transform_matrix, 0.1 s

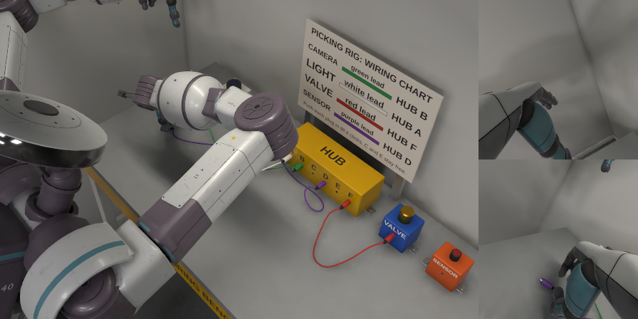R 621 315 29, 1 -1 -100, 92 39 0, 12, tips 24 35 133, 26 81 135, 9 54 93. L 757 516 276, 1 0 -100, 0 -100 0, 119, tips 22 14 152, 30 -130 154, 6 -130 154. Base. Camera -36 -740 1209, 45 50 -74, 75 -66 0
right matrix: -0.391 0.920 0.010 0.621 0.920 0.391 -0.012 0.315 -0.015 0.005 -1.000 0.029; gripper: 0.012; thumb: 0.024 0.035 0.133; index: 0.026 0.081 0.135; middle: 0.009 0.054 0.093
left matrix: 1.000 -0.003 0.011 0.757 -0.003 -1.000 0.000 0.516 0.011 0.000 -1.000 0.276; gripper: 0.119; thumb: 0.022 0.014 0.152; index: 0.030 -0.130 0.154; middle: 0.006 -0.130 0.154
base: 0.000 0.000 0.000

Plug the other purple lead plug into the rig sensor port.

right matrix: -0.395 0.919 0.007 0.620 0.919 0.395 -0.009 0.315 -0.011 0.003 -1.000 0.026; thumb: 0.023 0.035 0.133; middle: 0.009 0.054 0.092
